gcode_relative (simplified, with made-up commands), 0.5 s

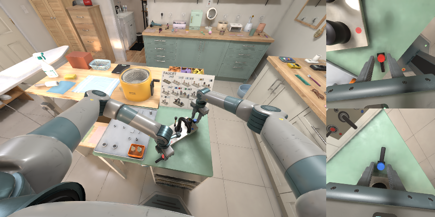R 719 -139 32, -1 0 -100, -73 -68 0, 42. L 402 58 31, 0 0 -100, -73 -68 0, 42. Base. Head 10 48. Camera 135 14 776, 66 12 -75, 17 -98 0

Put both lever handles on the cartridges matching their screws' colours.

T1 G91 G1 X0.7 Y0.1 Z-8.6 A0.2 B-0.4 C0.1 S1.6
T2 G91 G1 X-0.5 Y-0.3 Z-8.3 A0.1 B-0.3 C0.0 S1.6
